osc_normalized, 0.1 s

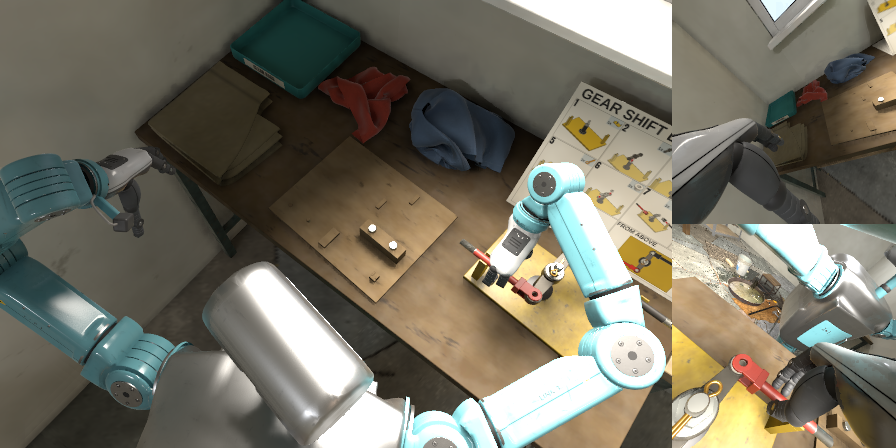R 476 -328 923, 4 -7 -100, -86 51 -7, 15, tips 15 30 125, 24 60 126, 6 61 125. L 377 276 1159, 0 0 -100, -100 0 0, 96, tips 15 12 123, 21 -106 124, 4 -106 125. Base. Camera 76 -144 1830, 43 16 -89, 24 -97 -5

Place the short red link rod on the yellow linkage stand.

[0.000, 0.000, 0.000, 0.000, 0.000, 0.000, 0.33, 0.000, 0.000, 0.000, 0.000, 0.000, 0.000, 0.000, 0.000, 0.000, 0.000, 0.000, 0.000, 0.000, 0.000, 0.000, -1.00, 0.000, 0.000, 0.000, 0.000, 0.000, 0.000, 0.000, 0.000, 0.000, 0.000, 0.000, 0.000]
